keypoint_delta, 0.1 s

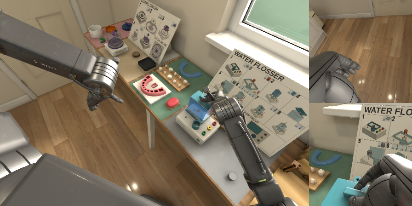R 215 507 407, -40 77 50, 79 1 61, 5, tips 13 26 105, 13 49 106, 5 38 53, -9 35 47, -18 35 43. L -165 435 333, 28 93 22, 96 -25 -15, 81, tips 13 10 103, 18 -89 104, 3 -89 105, -11 -90 102, -24 -88 86. Base. Camera 684, 0 80 60, 100 0 0

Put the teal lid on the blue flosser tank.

R500499500497501498504501503t500499500i500502500m500500500r500500500l500500500 L500500500500500500500500500 B500500500
